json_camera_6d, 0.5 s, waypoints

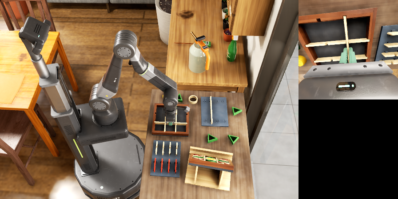R 119 129 1769, 5 61 79, -9 80 -60, 5. Base. Camera 2343, -6 -60 -79
{"arm": {"position": [0.119, 0.129, 1.769], "rotation": [0.995, 0.038, -0.097, -0.089, 0.795, -0.600], "gripper": 0.005}, "base": [0.000, 0.000, 0.000]}

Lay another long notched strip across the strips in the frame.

{"arm": {"position": [0.119, 0.129, 1.770], "rotation": [0.996, 0.027, -0.089, -0.076, 0.796, -0.601], "gripper": 0.016}, "base": [0.000, 0.000, 0.000]}
